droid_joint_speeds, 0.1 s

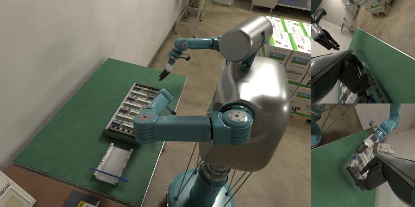R joints 37 72 -35 119 94 -55 -66, 441 -268 124, 42 0 -91, 0 100 0, 11, tips 16 29 124, 15 65 126, 6 44 74. L joints 84 15 -105 106 42 -43 14, 416 -83 38, 37 0 -93, 0 100 0, 8, tips 18 -30 106, 18 -63 107, 6 -43 74. Torso joints 314. Base. Camera 210 811 911, 17 -72 -67, -95 -30 8

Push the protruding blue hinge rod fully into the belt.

[0.00, 0.00, 0.00, 0.00, 0.00, 0.00, 0.00, 0.89, 0.000, 0.000, 0.000, 0.000, 0.000, 0.000, 0.000, 0.000, 0.000, 0.03, 0.02, 0.03, 0.10, 0.00, -0.07, 0.04, 0.91, 0.001, -0.011, 0.015, 0.000, 0.000, 0.000, 0.000, 0.000, 0.000, 0.000, 0.000, 0.000, 0.00]
